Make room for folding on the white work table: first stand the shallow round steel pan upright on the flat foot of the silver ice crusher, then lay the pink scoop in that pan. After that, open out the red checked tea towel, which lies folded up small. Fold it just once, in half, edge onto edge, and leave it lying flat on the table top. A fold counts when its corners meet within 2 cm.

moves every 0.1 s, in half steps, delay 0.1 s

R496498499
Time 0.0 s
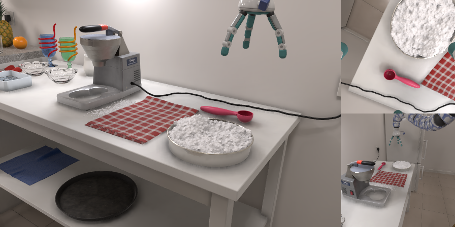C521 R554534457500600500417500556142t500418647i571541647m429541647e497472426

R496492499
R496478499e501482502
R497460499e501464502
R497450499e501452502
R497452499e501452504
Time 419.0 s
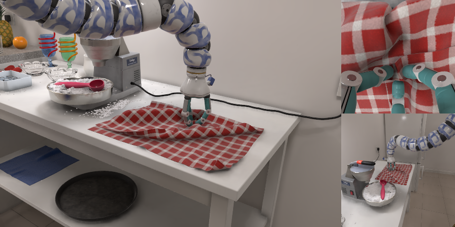C521 R522597484499600501537501407015t500484646i514508646m487508647e462518457

hold
hold
hold
hold
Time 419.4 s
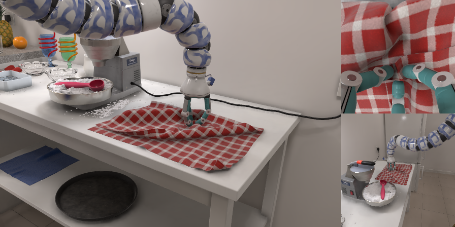C521 R522597484499600501537501407015t500484646i514508646m487508647e462518457

hold
hold
hold
hold
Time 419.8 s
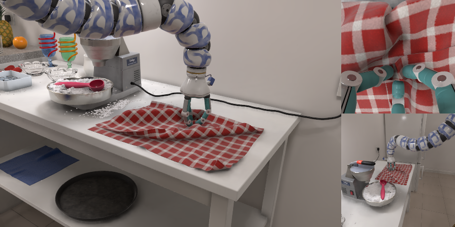C521 R522597484499600501537501407015t500484646i514508646m487508647e462518457

hold
hold
hold
hold
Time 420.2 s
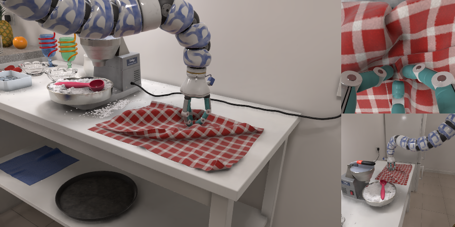C521 R522597484499600501537501407015t500484646i514508646m487508647e462518457

hold
hold
hold
hold
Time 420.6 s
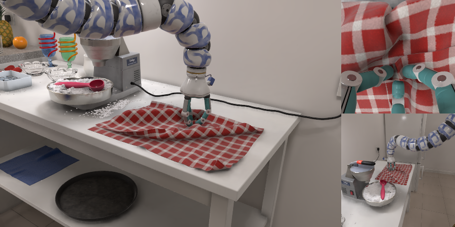C521 R522597484499600501537501407015t500484646i514508646m487508647e462518457

hold
hold
hold
hold
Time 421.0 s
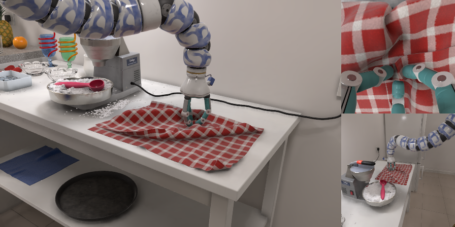C521 R522597484499600501537501407015t500484646i514508646m487508647e462518457

hold
hold
hold
hold
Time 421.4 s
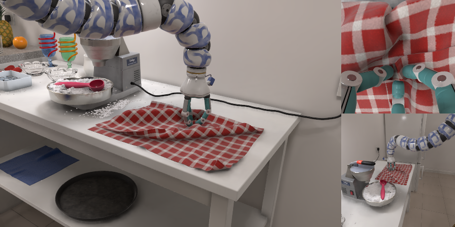C521 R522597484499600501537501407015t500484646i514508646m487508647e462518457

hold
hold
hold
hold
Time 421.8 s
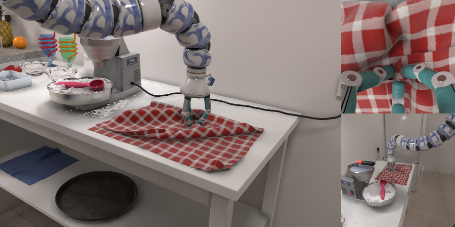C521 R522597484499600501537501407015t500484646i514508646m487508647e462518457

hold
hold
hold
hold
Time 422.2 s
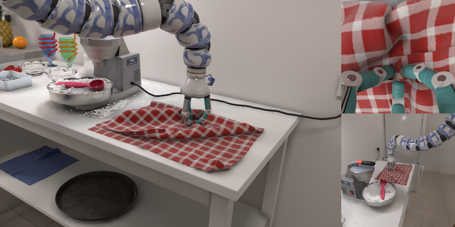C521 R522597484499600501537501407015t500484646i514508646m487508647e462518457

hold
Rt500507497i490495495m509494495
Rt500518491i477487485m522487485
Rt500527483i468482472m532482472
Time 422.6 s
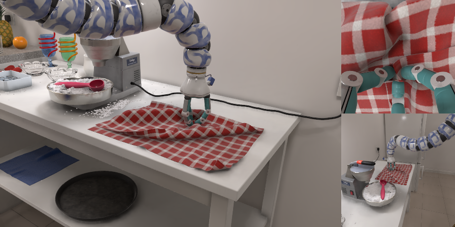C521 R522597484499600501537501407004t500489644i508504644m492504644e462518457

Rt500526482i469482471m532482470
Ri469482471
hold
hold
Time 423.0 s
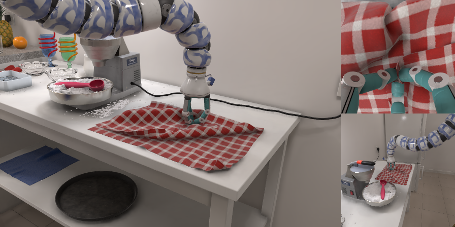C521 R522597484499600501537501407002t500490644i508505643m493504643e462518457

R497480497502500499500
R498460494504500499500
R497438492506500498500
R499426490506500500500
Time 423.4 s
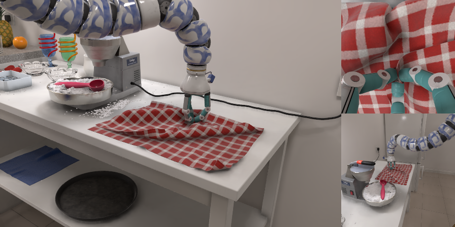C521 R522591483500600503537503407002t500490644i508504643m493504643e460517457

R501428491506500500500
R499440492
R500458494502500499500
hold
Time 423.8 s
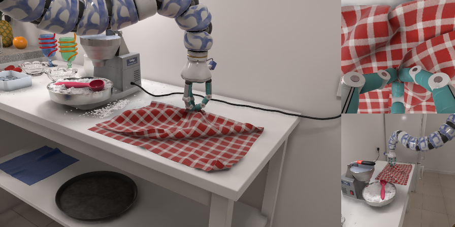C521 R522583482500600506537505407002t500490644i508504643m493504643e459514457

hold
hold
hold
hold
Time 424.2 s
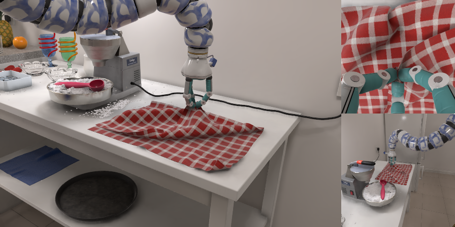C521 R522582482500600505537505407002t500490644i508504643m493504643e459514458

hold
hold
hold
hold
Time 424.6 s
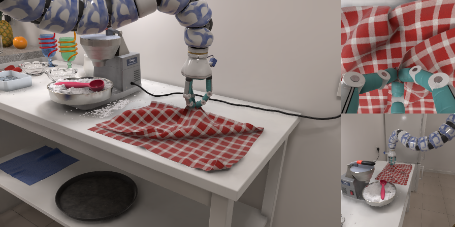C521 R522582482500600505537505407002t500490644i508504643m493504643e459514458

hold
hold
hold
hold
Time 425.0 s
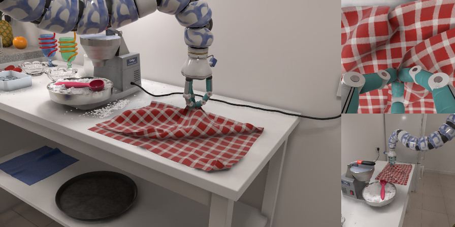C521 R522582482500600505537505407002t500490644i508504643m493504643e459514458

hold
hold
hold
hold
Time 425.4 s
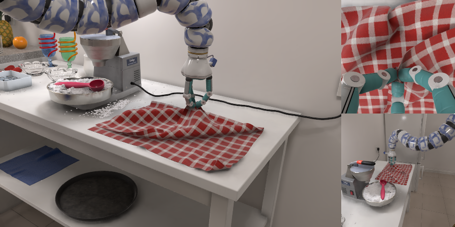C521 R522582482500600505537505407002t500490644i508504643m493504643e459514458

hold
hold
hold
hold
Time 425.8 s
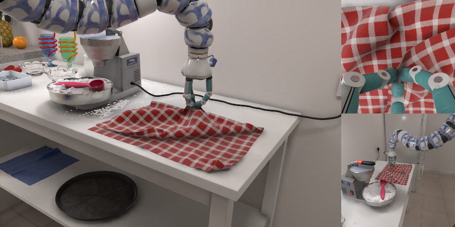C521 R522582482500600505537505407002t500490644i508504643m493504643e459514458

hold
hold
hold
hold
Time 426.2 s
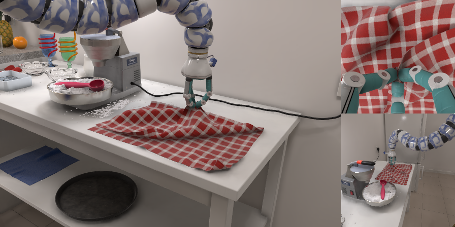C521 R522582482500600505537505407002t500490644i508504643m493504643e459514458

hold
hold
hold
hold
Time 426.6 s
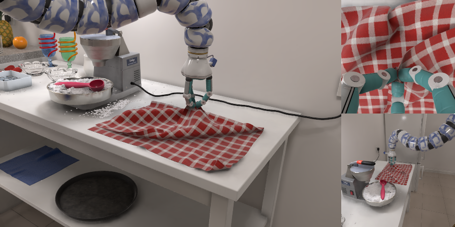C521 R522582482500600505537505407002t500490644i508504643m493504643e459514458

hold
hold
hold
hold
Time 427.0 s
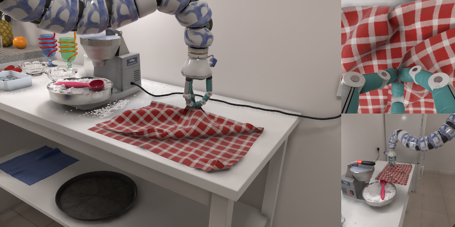C521 R522582482500600505537505407002t500490644i508504643m493504643e459514458

hold
hold
hold
hold
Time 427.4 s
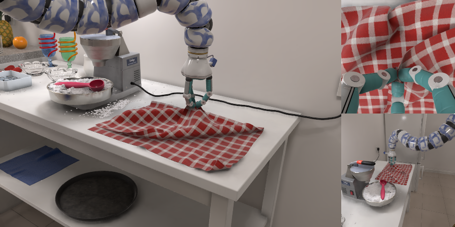C521 R522582482500600505537505407002t500490644i508504643m493504643e459514458

hold
hold
hold
hold
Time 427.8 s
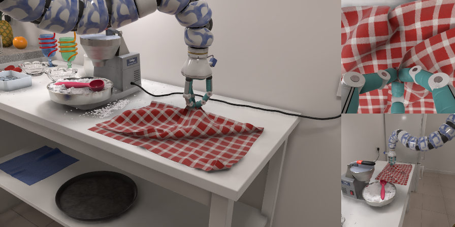C521 R522582482500600505537505407002t500490644i508504643m493504643e459514458

hold
hold
hold
hold
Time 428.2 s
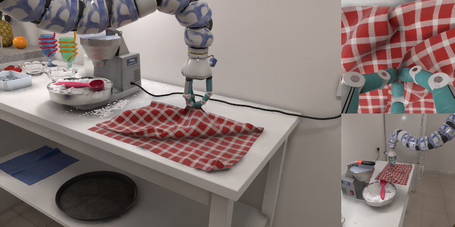C521 R522582482500600505537505407002t500490644i508504643m493504643e459514458

hold
hold
hold
hold
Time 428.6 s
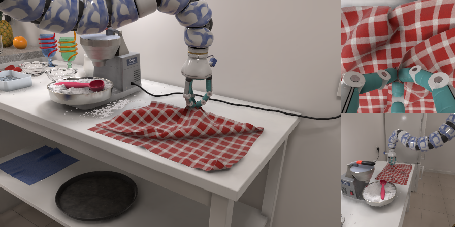C521 R522582482500600505537505407002t500490644i508504643m493504643e459514458

hold
hold
hold
hold
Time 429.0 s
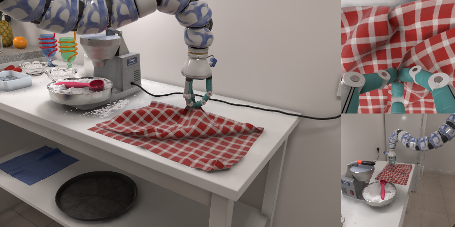C521 R522582482500600505537505407002t500490644i508504643m493504643e459514458

hold
hold
hold
hold
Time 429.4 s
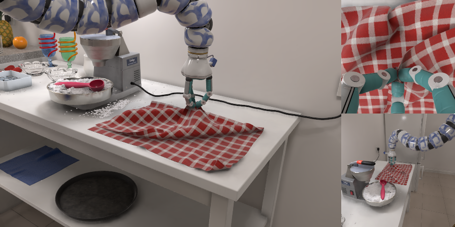C521 R522582482500600505537505407002t500490644i508504643m493504643e459514458

Re506506492
hold
Re512516479
Re513518476
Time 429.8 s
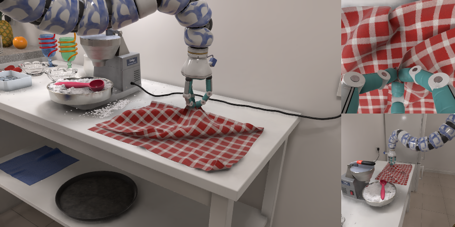C521 R522582482500600505537505407002t500490644i508504643m493504643e459515456

Re515518471
Re516514473
Re516512473
Re516512473
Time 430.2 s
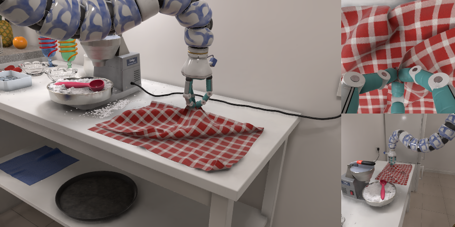C521 R522582482500600505537505407002t500490644i508504643m493504643e462518452

Re516510473
Re516508473
Re518506473
Re518504473
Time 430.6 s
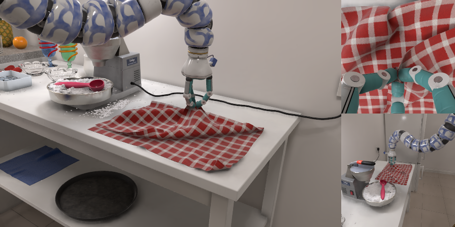C521 R522582482500600505537505407002t500490644i508504643m493504643e464519448

Re517502471
Re517500471
Re518500473
Re520498472
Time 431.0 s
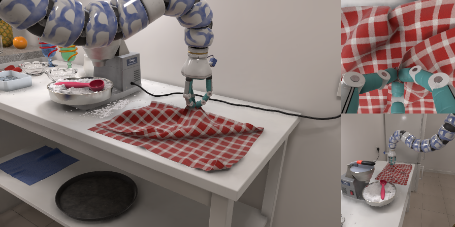C521 R522582482500600505537505407002t500490644i508504643m493504643e467519443

Re520496472
Re519494474
Re519492474
Re519490474
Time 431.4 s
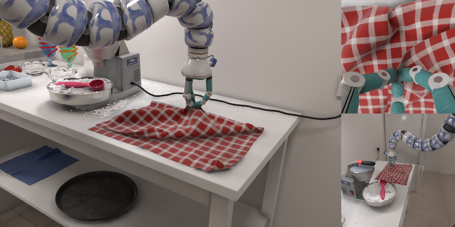C521 R522582482500600505537505407002t500490644i508504643m493504643e469519439

Re519490474
R498498501e517488477
Re517486477
Re516484480
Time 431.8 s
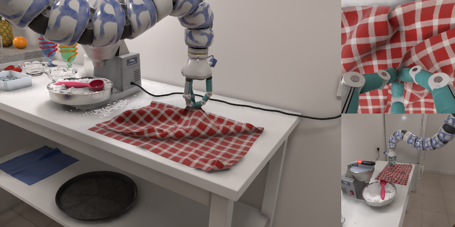C521 R522582482500600505537505407002t500490644i508504643m493504643e472517435

Re516482480
Re515482482
Re515480482
Re514478485
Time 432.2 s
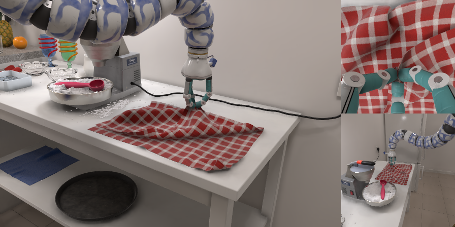C521 R522582482500600505537505407002t500490644i508504643m493504643e475514432

Re512478485
Re513476487
Re511476488
R498486494502500499500
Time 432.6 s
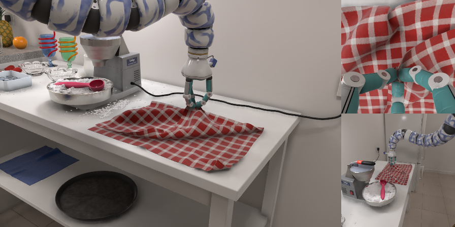C521 R522582482500600505537505407002t500490644i508504643m493504643e476510430

R498468488506500500500e508478463
R500446475511500501500e511476441
R499424460517500500500e517464414
R499412448522500501500e519448390
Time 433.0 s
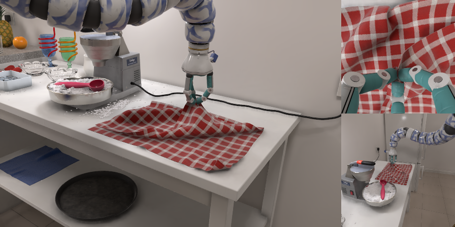C521 R523573478501599512537511408002t500490644i508504643m493504643e478506422

R499408437524500502500e516446376
R499412430528500503500e511456371
R502424421530500502500
R507434415535500503500
